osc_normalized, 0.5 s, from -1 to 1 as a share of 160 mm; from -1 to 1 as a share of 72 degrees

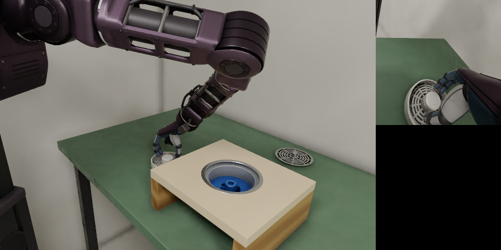R 290 -286 32, -1 1 -100, 29 96 0, 46, tips 12 10 104, 20 69 105, 5 69 106, -8 33 55, -18 32 50. Base. Camera -388 -506 437, 89 22 -40, 25 -97 3

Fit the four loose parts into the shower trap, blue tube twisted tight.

[-0.006, 0.003, -0.047, 0.000, 0.000, 0.000, -0.01, 0.001, 0.030, 0.000, -0.001, -0.035, 0.000, 0.006, -0.032, 0.000, 0.000, 0.000, 0.000, 0.000, 0.000, 0.000, 0.000, 0.000, 0.000]
